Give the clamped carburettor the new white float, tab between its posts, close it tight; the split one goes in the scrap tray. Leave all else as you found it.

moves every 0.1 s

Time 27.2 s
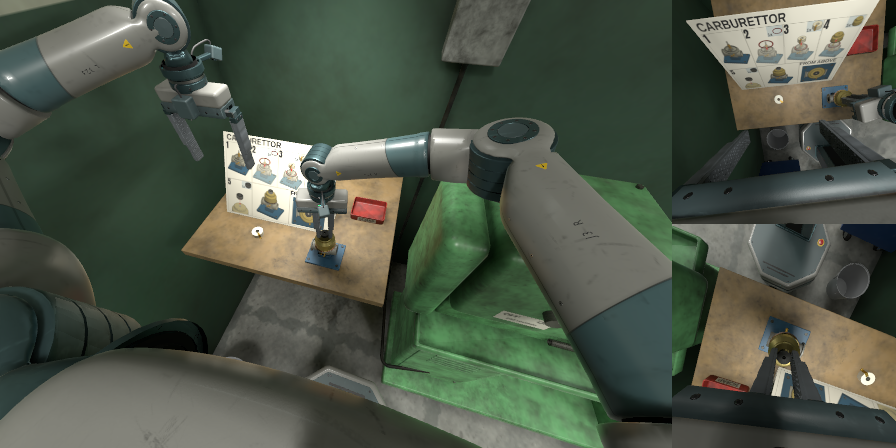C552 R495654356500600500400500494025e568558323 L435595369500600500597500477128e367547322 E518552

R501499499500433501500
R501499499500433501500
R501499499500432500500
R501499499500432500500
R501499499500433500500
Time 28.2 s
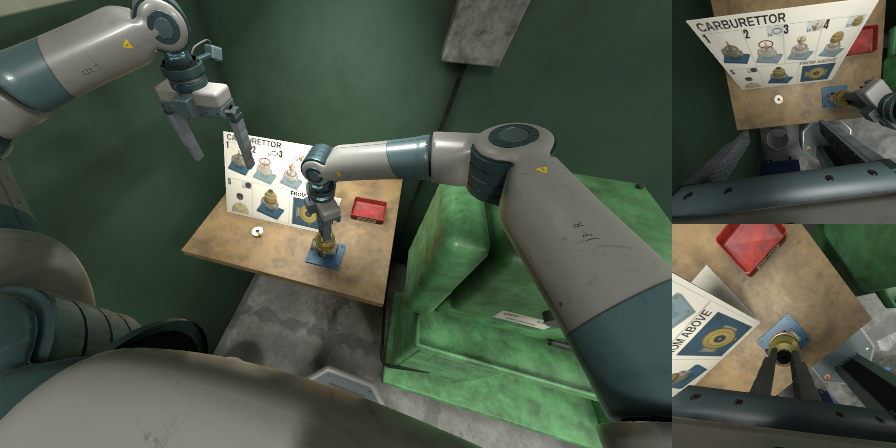C552 R495653356500600500550500414025e569560323 L435595370500600500597500477128e367547323 E518552

R501500499500433500500
R501500499500433500500
R501500499500432500500
R501500499500432500500
R501500499500433500500
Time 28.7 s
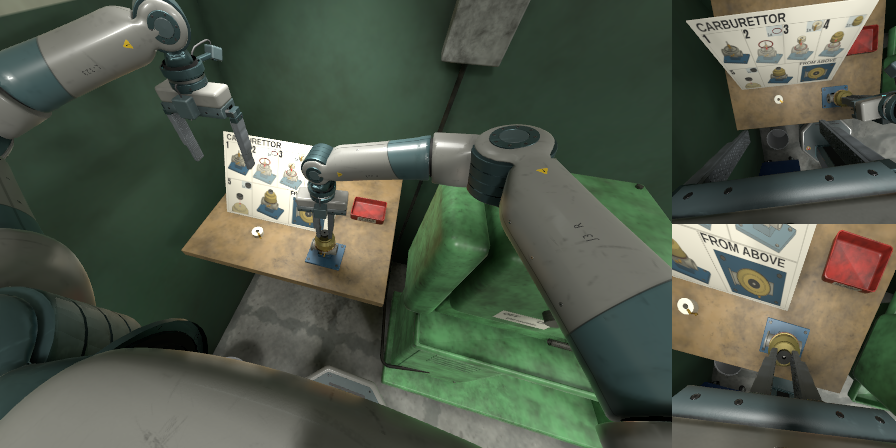C552 R495653356500600500600500498025e569561323 L435595370500600500597500477128e367547323 E518552

R501500499500433500500
R501500499500433500500
R501500499500445500500
R501500499500466500500
hold
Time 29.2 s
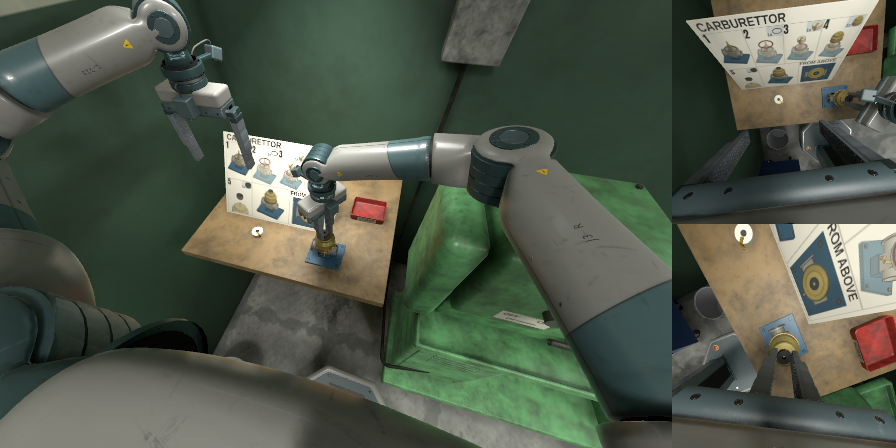C552 R495653356500600500574500568025e569561323 L435595370500600500597500477128e367547323 E518552

hold
hold
hold
R501500499500503500514
R501499499500509500510
R500499499500528500500e495499501
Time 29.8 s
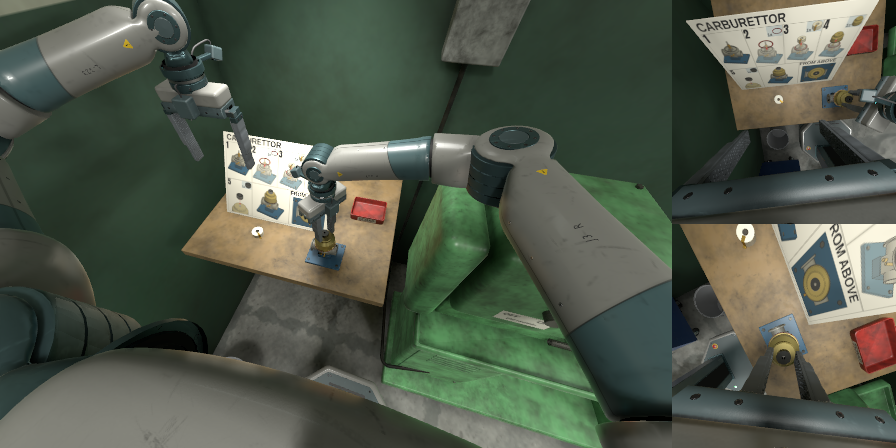C552 R495653356500600500572500569039e569561323 L435595370500600500597500477128e367547323 E518552

R500498498500547500500
R500499498500559500500
R500498498500564500500 L501498498
R501499499500565500500
R501499499500566500500
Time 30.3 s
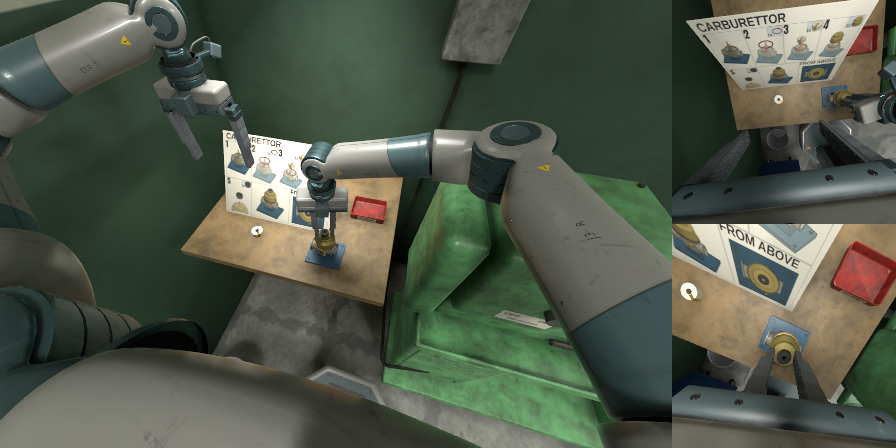C552 R495652356500600500600500492035e569559323 L435594369500600500597500477128e367547323 E518552

R501499499500566500500
R501499498500566500500
R500499498500566500500
R500499498500566500500e497498500
R500499499500566500500
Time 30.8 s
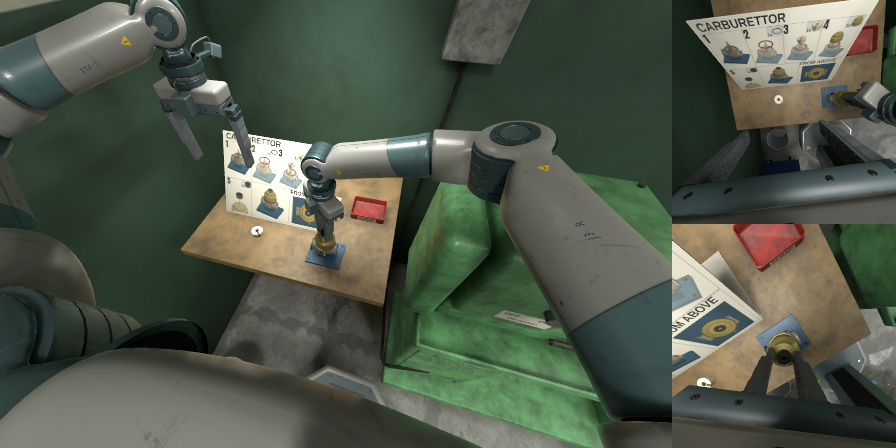C552 R495653356500600499547499412035e569559323 L435594369500600500597500477128e367547323 E518552

R501499499500566500500
R501499498500566500500
R501499498500566500500
R501499498500565500500
R501499498500565500500
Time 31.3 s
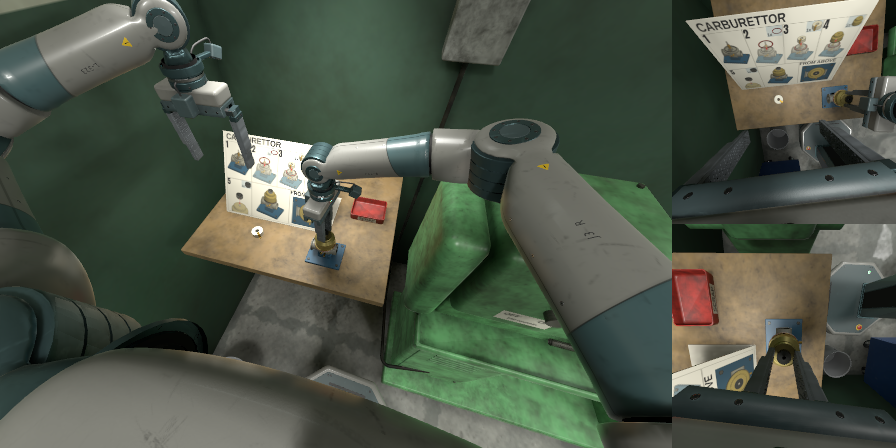C552 R495653356500600499460499408035e569559323 L435594369500600500597500477128e367547322 E518552

R501499498500566500500
R501499499500566500500
R501499499500566499500
R500498499500566499500e495496500
R500498498500566500500
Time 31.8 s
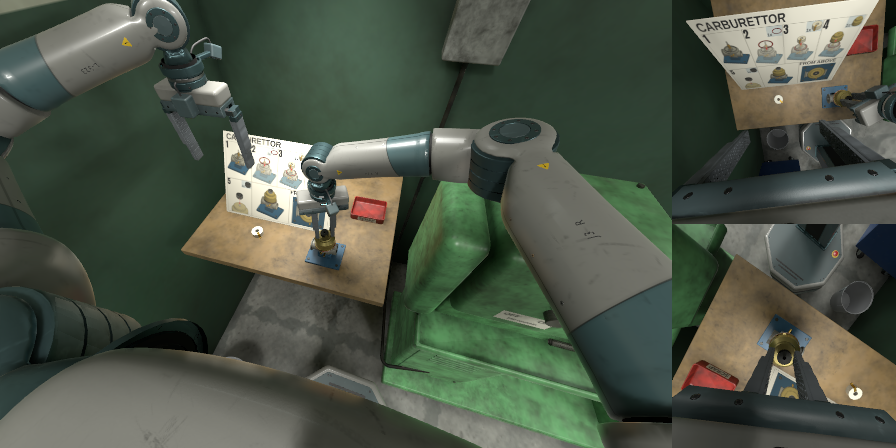C552 R495653356500600500400500493035e568558323 L435594369500600500597500477128e367547322 E518552

R500498498501566500500
R501499499501566500500
R501499499500565500500
R501499499500565500500
R501499499500563500500
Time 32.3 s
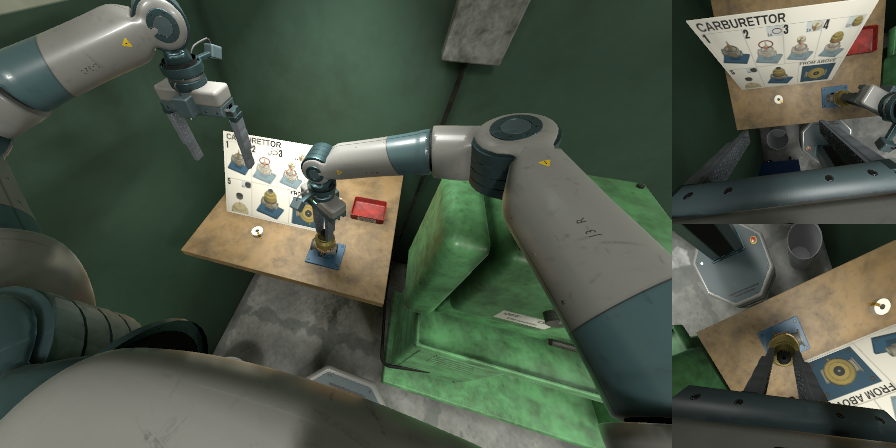C552 R495653356500600500440500580035e568557323 L435595369500600500597500477128e367547322 E518552

R501499499500548500500
R500499499500529500482
hold
R501499498500498500500
R500499499500476500500
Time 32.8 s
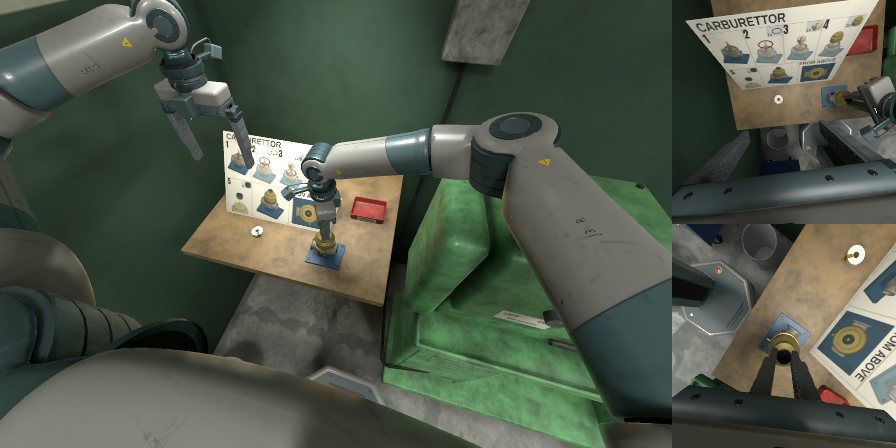C552 R495653356500600500479500598025e568556323 L435595369500600500597500477128e367547323 E518552

R500499499500454500500
R500499499500440500491
R501499499500434500500
R501499499500433500500
R501499499500433500500
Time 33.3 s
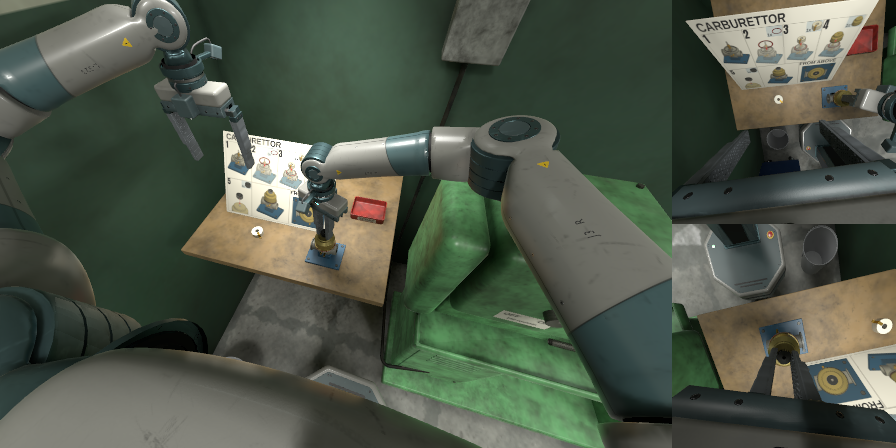C552 R495653356500600500419500559024e568558323 L435595369500600500597500477128e367547323 E518552

R501499498500433500500
R501499498500433500500e498502500
R501499498500433500500
R501499498500433500500
R501499498500433500500
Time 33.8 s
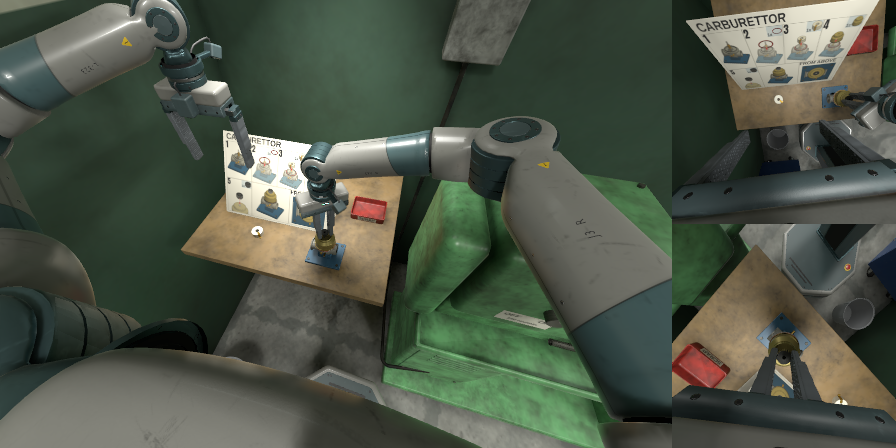C552 R495653356500600500411500453024e569558323 L435594369500600500597500477128e368547322 E518552

R501499498500433500500
R501499498500433500500
R501499499500433500500
R501499499500433500500
R501499499500433500500
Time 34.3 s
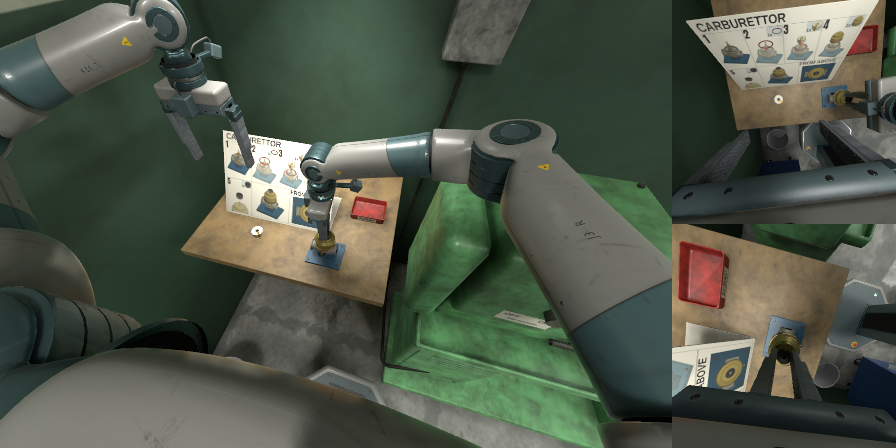C552 R495653356500600500493500400024e569559323 L435594369500600500597500477128e367547323 E518552

R501499499500433500500
R501499499500433500500
R501499499500433500500e498501500
R501500499500433500500
R501500499500433500500
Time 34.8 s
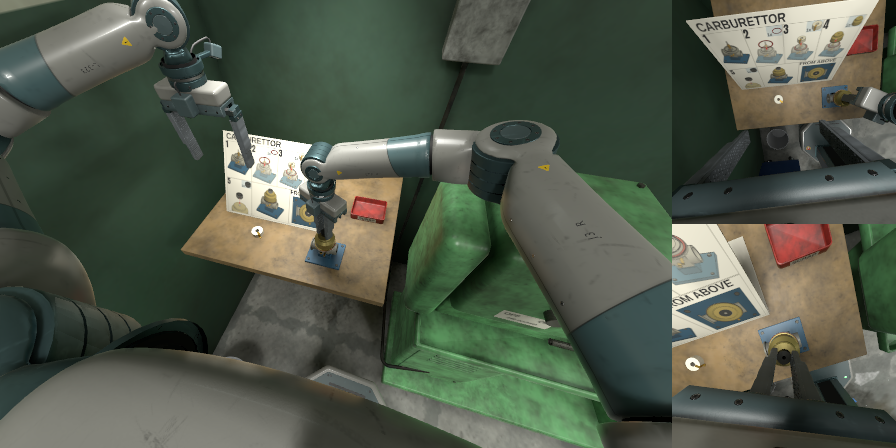C552 R495652356500600500581500441024e569559323 L435594369500600500597500477128e367547323 E518552

R501500499500433500500
R501500499500433500500
R501500499500433500500
R501500499500433500500
R501500499500437500500
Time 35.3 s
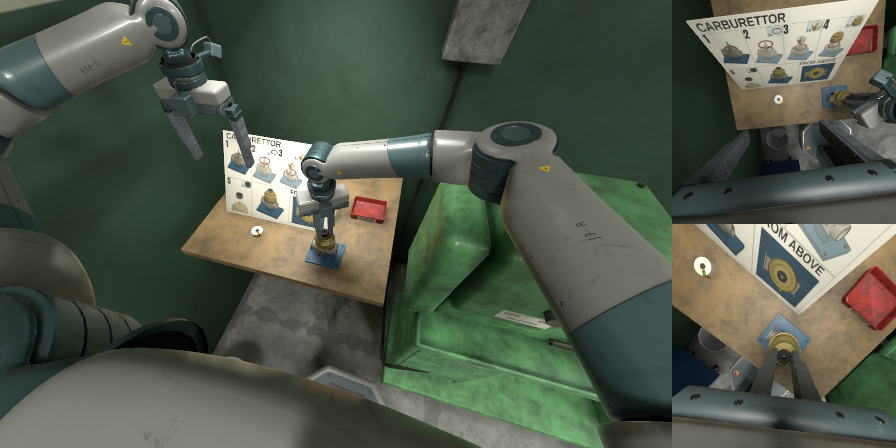C552 R495652356500600500596500528024e569560323 L435594370500600500597500477128e367547323 E518552

R501500499500456500500
R501500499500477500500
hold
hold
hold
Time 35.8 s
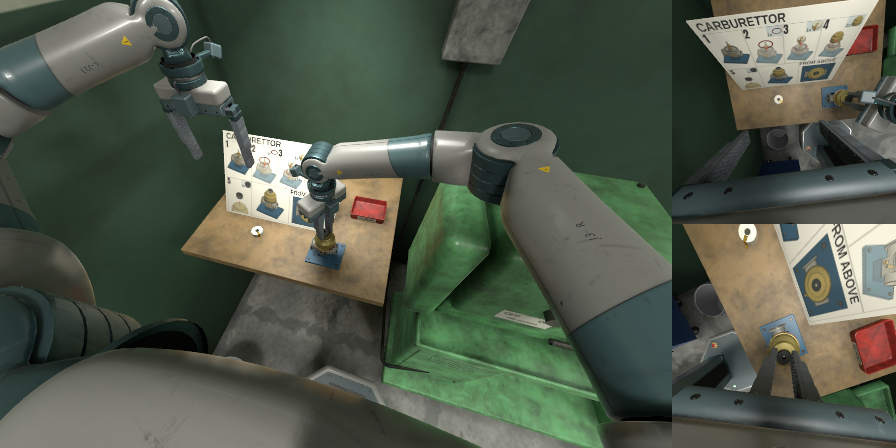C552 R495652356500600500571500570024e569560323 L435594370500600500597500477128e367547323 E518552

R501500499500503500515
R501499499500509500510
R501499499500528500500
R500498498500547500500e497498500
R500498498500560500500
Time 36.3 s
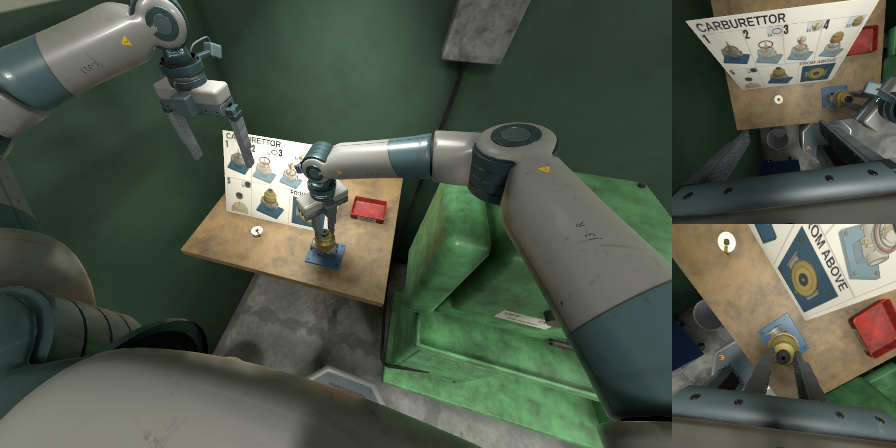C552 R495652356500600500588500548034e569560322 L435594369500600500597500477128e367547322 E518552

R500498498500564500500
R500499499500565500500
R501499499500566500500
R501499499500566500500
R501499498500566500500
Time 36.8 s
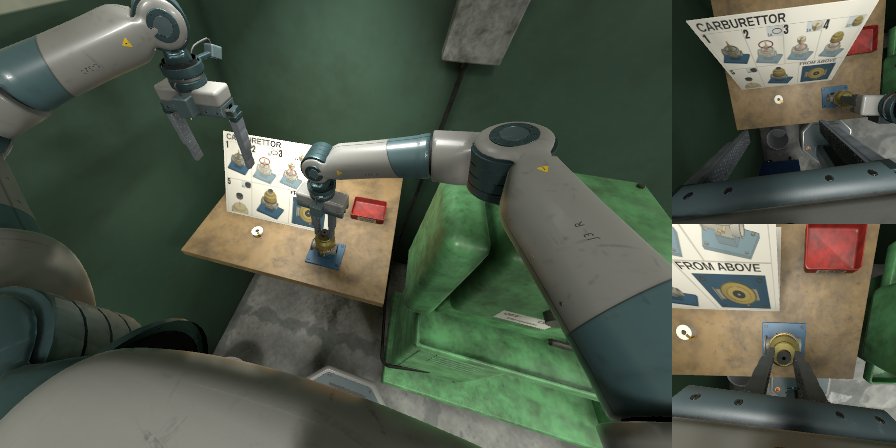C552 R495653356500600499589499454034e569560323 L435595369500600500597500477128e367547322 E518552

R500499498500566500500e497497500
R500499498500566500500
R500499499501566500500
R501499498500566500500
R501499498500565500500
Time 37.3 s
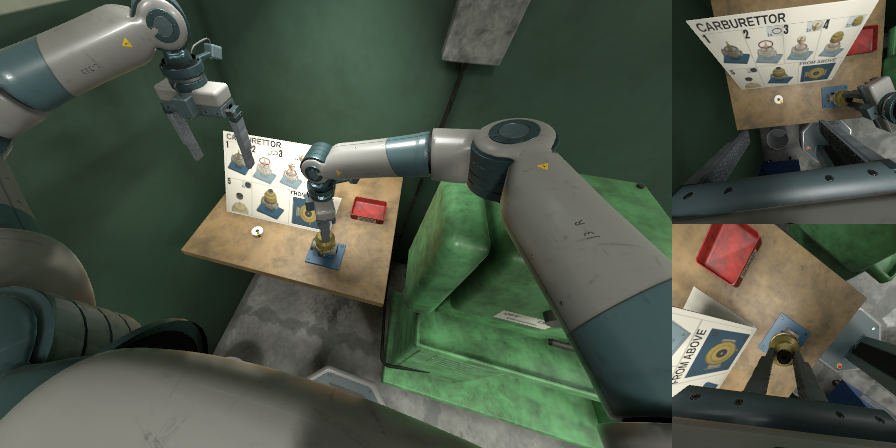C552 R495653356500600500519500402034e568558323 L435595369500600500597500477128e367547322 E518552

R501499498500565500500
R501499499500566500500
R501499499500566500500
R501499499501566500500
R501499498501566500500
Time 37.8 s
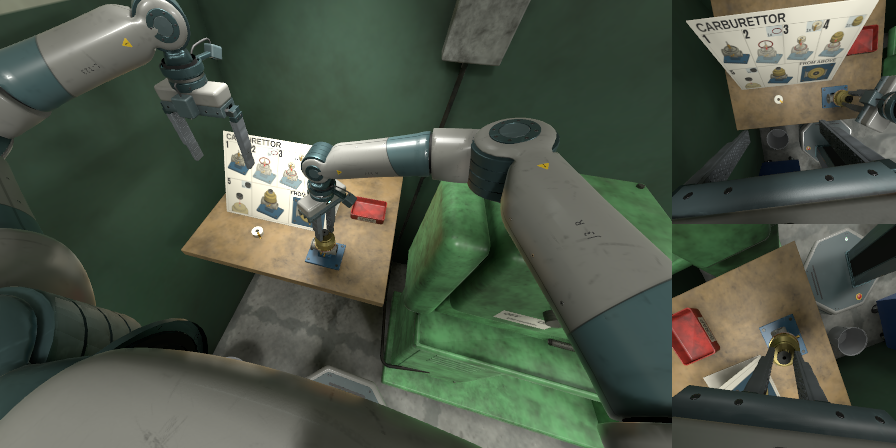C552 R495653356500600499428499431034e569558323 L435595369500600500597500477128e367547322 E518552

R501499498500566500500
R500499498500566500500
R500499499500566500500
R500499499500565500500e496496500
R501499499500565500500
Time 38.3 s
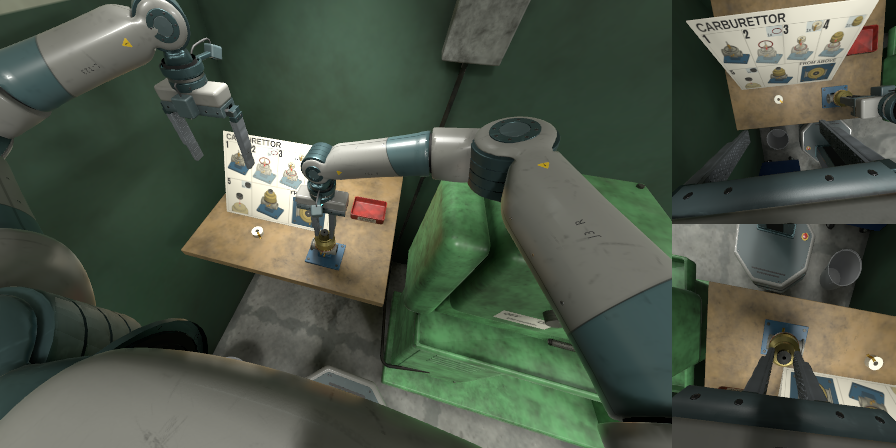C552 R495653356500600500403500523034e568558323 L435595369500600500597500477128e367547322 E518552

R501498498500566500500
R501499498500566500500
R501499498500563500500
R501499499500548500500
R501499499500529500482
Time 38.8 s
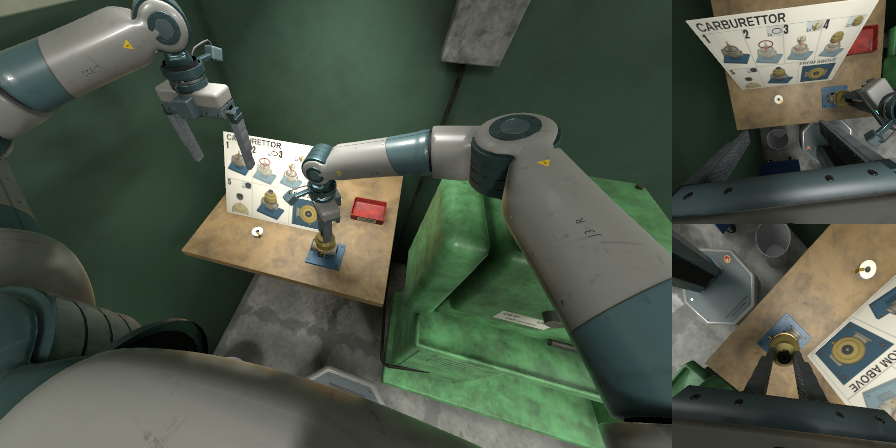C552 R495654356500600500464500593034e568557323 L435595369500600500597500477128e367548322 E518552

hold
R500499498500498500500
R500499498500476500500
R500499498500454500500
R500499498500440500492
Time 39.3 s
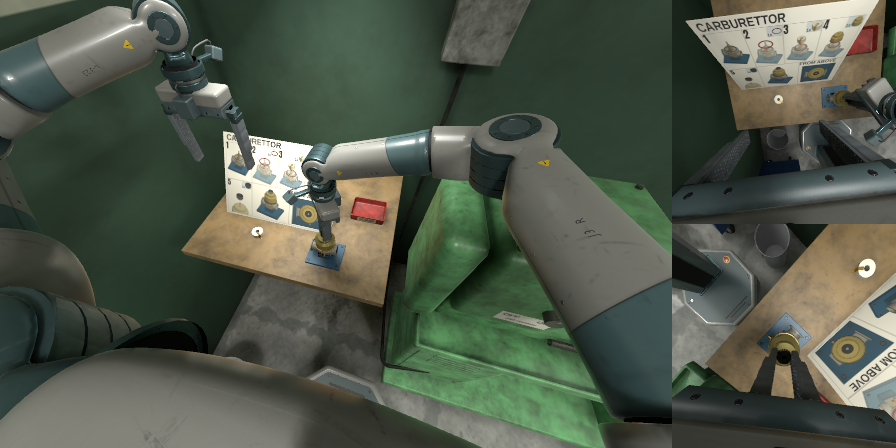C552 R495653356500600500457500590024e568557323 L435595369500600500597500477128e367547322 E518552

R500499498500434500500
R500499498500433500500
R500499498500433500500
R500499498500433500500
R501499498500433500500
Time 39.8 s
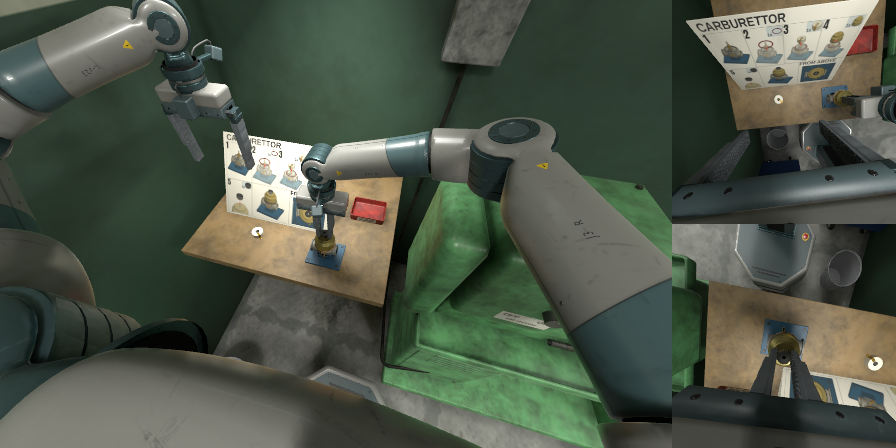C552 R495653356500600500401500513024e568558323 L435595369500600500597500477128e367547322 E518552

R501499498500433500500
R501499498500433500500
R501499498500433500500
R501499498500433500500
R501499498500433500500
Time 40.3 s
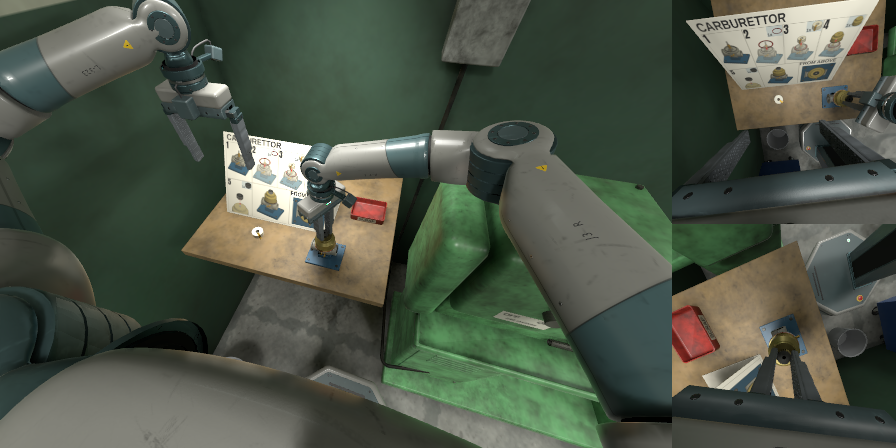C552 R495653356500600500429500429024e569559323 L435595369500600500597500477128e367547322 E518552

R501499498500433500500
R501499498500433500500
R501499498500433500500
R501499499500433500500
R501499499500433500500
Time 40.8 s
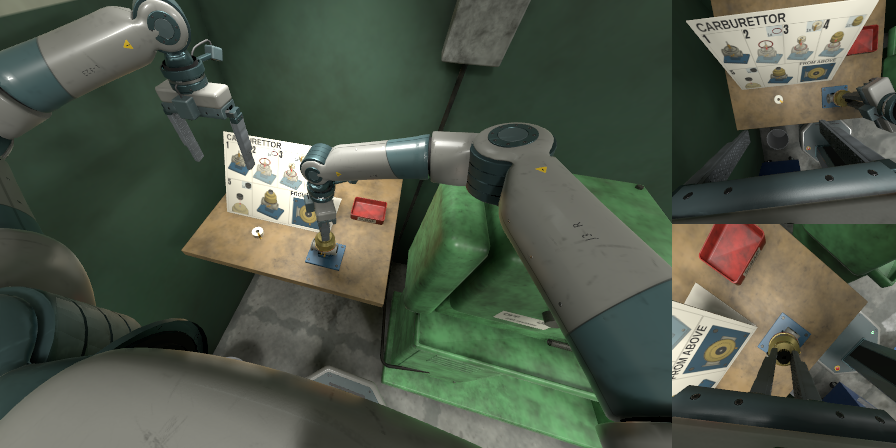C552 R495653356500600500523500403024e569560323 L435595369500600500597500477128e367547322 E518552

R501499499500433500500
R501499499500433500500
R501499499500433500500
R501500499500433500500
R501500499500433500500
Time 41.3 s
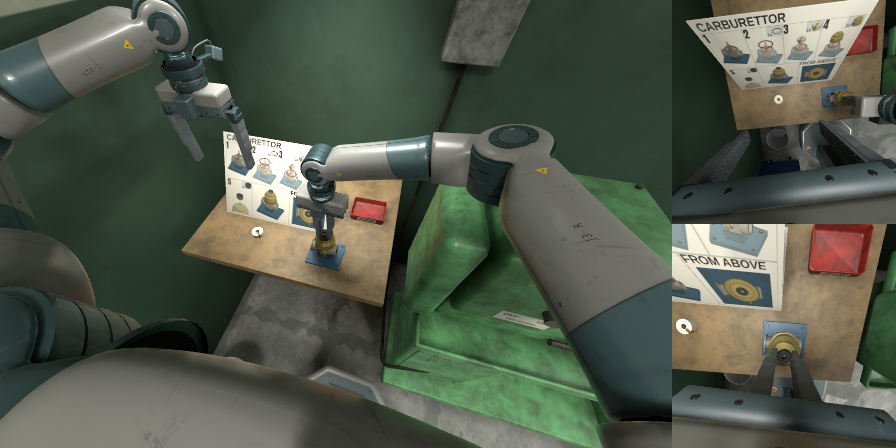C552 R495653356500600500597500478024e569561323 L435595369500600500597500477128e367548323 E518552

R501500499500433500500
R501499499500433500500
R501499499500437500500
R501499499500456500500
R500499499500477500500
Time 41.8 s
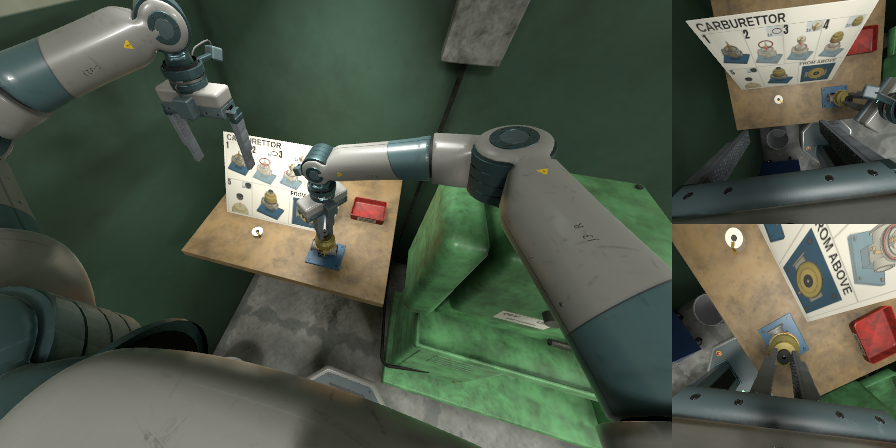C552 R495653356500600500579500561024e569561323 L435595369500600500597500477128e367548323 E518552

hold
hold
hold
R500499499500503500514
R500499499500509500510
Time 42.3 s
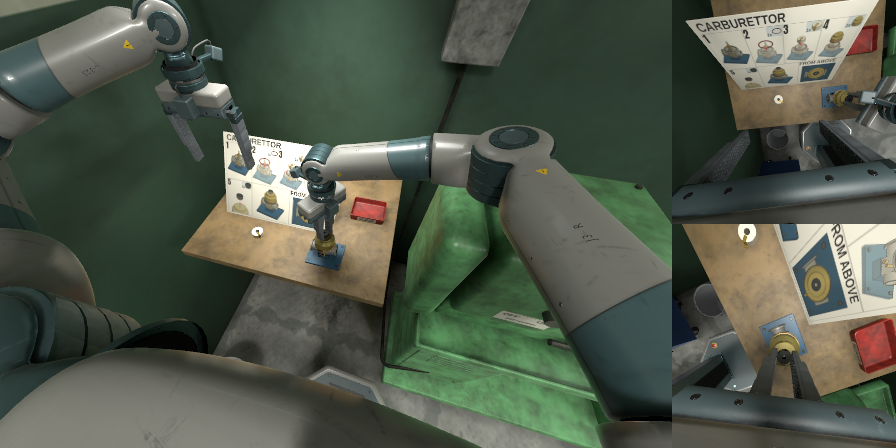C552 R495653356500600500572500570033e569561323 L435595369500600500597500477128e367548322 E518552

R500499499500527500500
R501498498500546500500e496499501
R501498498500560500500
R501498498500565500500
R501499499500566500500
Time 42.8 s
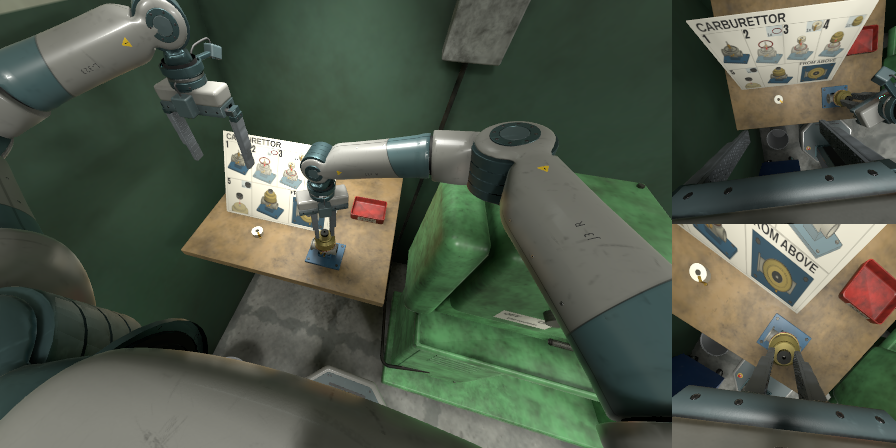C552 R495652356500600500599500511034e569559323 L435594369500600500597500477128e367547322 E518552

R501499499500565500500
R501499499500565500500
R500499499501566500500
R501499499501566500500e498497500
R501499498500566500500
